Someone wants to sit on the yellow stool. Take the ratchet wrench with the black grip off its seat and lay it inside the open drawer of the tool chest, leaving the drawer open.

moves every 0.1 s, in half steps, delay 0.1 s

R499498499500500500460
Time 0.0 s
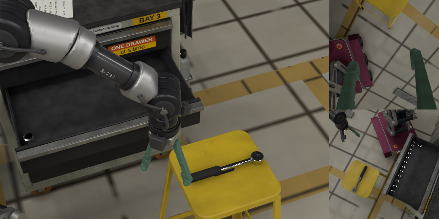C547 R495765452501600497591498459096e425649443

R500500500500500500460
R503502503501502499460
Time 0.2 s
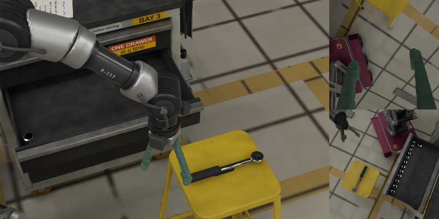C547 R495765452501600497591498459077e425649443

R507504510503504497468
R511508517503506497500
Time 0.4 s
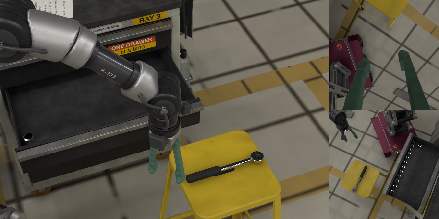C547 R496765453502600498591497458045e425649443

R517512526503510497500
R521516533504512496500
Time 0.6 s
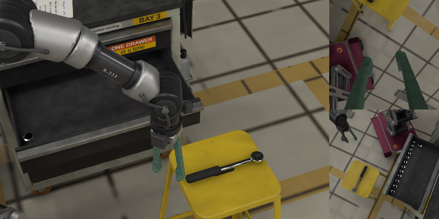C547 R498766456503600499589497455045e426650444

R525520540506514494500
R530524544507516493500
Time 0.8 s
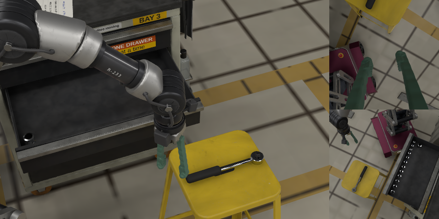C547 R501769460505600500587496450045e428653446

R532526550507516493500
R535528552507518493500
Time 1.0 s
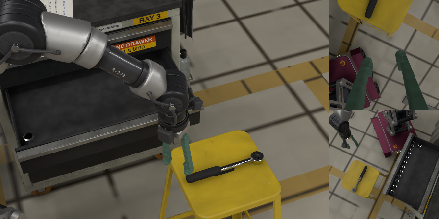C547 R505772466507600502583495445045e430655449

R538530555509518492500
R541534558507520490500
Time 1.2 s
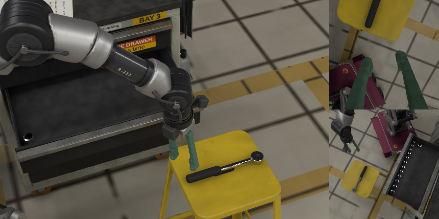C547 R509775472510599505579495439045e433659452

R544536558507522490500
R542538557509520489500
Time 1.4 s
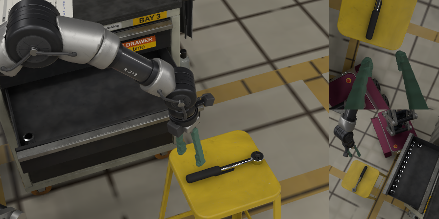C547 R515779479513599506574494432045e435664456

R542542554510520490500
R545546551510522490500
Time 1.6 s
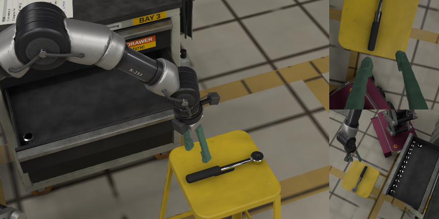C547 R519784485517598508568494427045e438669459

R544550550509522489500
R538550544507520490500
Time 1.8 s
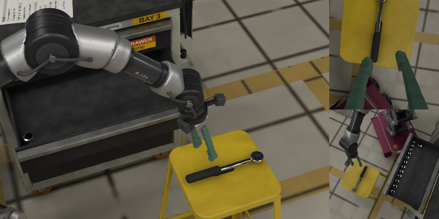C547 R525789491521597509562494421045e440675463

R535550538507520490500
R534550531507520490500
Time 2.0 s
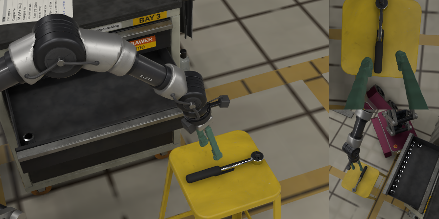C547 R529795496525596510555494417045e442681466

R531552528509518492500
R527552524509518492500
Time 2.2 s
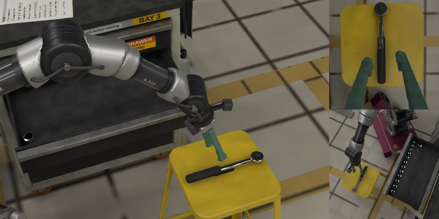C547 R533801500528595511549495413045e444687468

R520550517506516492500
R516544513506514492500
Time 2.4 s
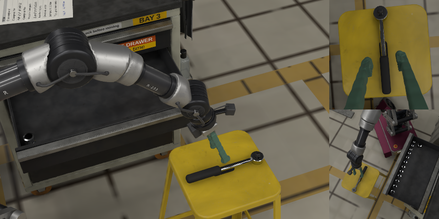C547 R536806502531594511543496410045e445693471

R514538509506512494500
R511532503504510496500
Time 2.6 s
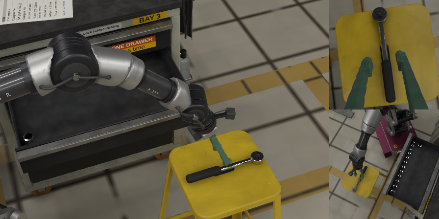C547 R538811503533594511539497408045e446698472

R504522501503506494500
R500514500501504496500
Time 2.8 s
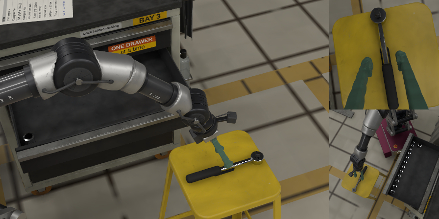C547 R539814504535593511537497407045e446700473

R500506497
hold
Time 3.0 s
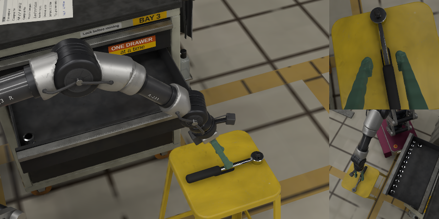C547 R539815504536593511536497407045e446701473

hold
hold
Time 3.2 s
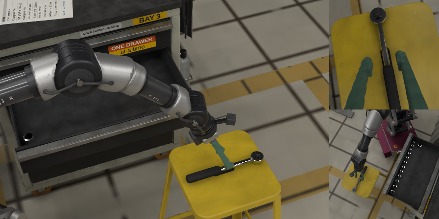C547 R539815504536593511536497407045e446701473

hold
R497498494
